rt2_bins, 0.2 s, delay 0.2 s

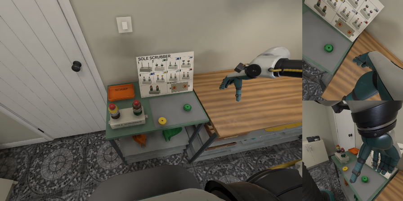R 415 -487 283, -28 2 -96, 96 2 -28, 96, tips 15 -12 123, 21 106 124, 4 106 125, -13 107 122, -28 104 102. Base. Head -11 51. Camera 66 -21 752, 62 -12 -78, -19 -98 0

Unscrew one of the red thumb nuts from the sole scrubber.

0 116 134 113 123 131 128 0 128 128 128 128 128 128 128 128 128 128 128 128 128 128 128 128 128 128 128 128
